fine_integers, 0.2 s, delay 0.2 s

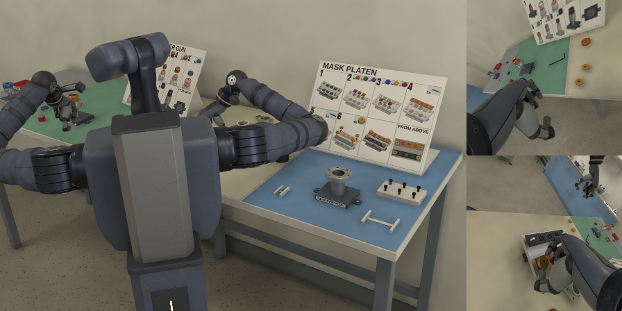R 511 -180 55, 0 0 -100, 8 100 0, 21, tips 17 22 106, 17 72 108, 6 44 74, -10 40 66, -22 39 60. L 600 271 121, 0 0 -100, -98 17 0, 26, tips 16 -18 107, 16 -76 108, 6 -43 74, -10 -40 66, -21 -39 59. Base. Camera -1040 -32 785, 88 -13 -45, -17 -98 -5
51110,-17984,5487,1331,31365,-8,2106,1652,2160,10626,1662,7157,10796,627,4376,7393,-976,4022,6613,-2158,3947,5954,60024,27140,12109,20206,-24053,-21,2648,1605,-1805,10667,1621,-7560,10802,649,-4346,7379,-994,-4044,6568,-2112,-3917,5947,0,0,0

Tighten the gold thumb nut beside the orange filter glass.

51037,-18092,5471,1336,31363,-9,1194,1753,2619,10625,1736,6277,10797,619,4383,7387,-976,4023,6623,-2122,3952,5890,59994,27098,12101,20209,-24057,-22,2681,1517,-1833,10662,1625,-7550,10801,650,-4347,7389,-1002,-4013,6594,-2082,-3921,5961,2,0,5
